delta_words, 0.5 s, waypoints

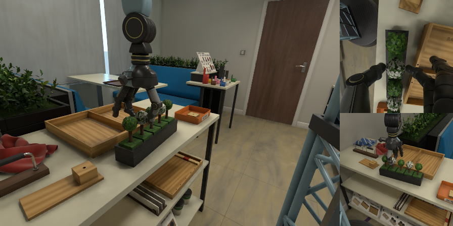R -93 220 580, 0 100 0, -88 0 47, 51, tips 0 -40 178, 30 94 177, 0 34 179, -30 94 177. Camera 364, 1 34 94, 100 -4 0

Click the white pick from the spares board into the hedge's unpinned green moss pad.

R left 1 down 1 ccw 1 open 101t500448498i500497501m500556499r500497501
